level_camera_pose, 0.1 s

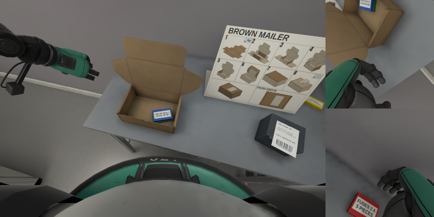R 700 444 85, -1 100 0, 98 1 -21, 65, tips 15 7 125, 21 87 125, 4 88 125, -13 88 122, -27 86 110. L -307 340 354, -33 73 60, -91 -42 1, 34, tips 15 -22 124, 24 -71 125, 6 -72 125, -10 -40 66, -22 -40 59. Base. Head 0 57. Camera 514, 0 87 50, 100 0 0
R675611271499600500598501479065t500500500i500500500m500500500r500500500l500500500 L423585339467573560409458501034t500500500i500500500m500500500r500500500l500500500 B500500500 E500500

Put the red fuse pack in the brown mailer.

R675611271500600500598500479066l499504499 Lm500500501
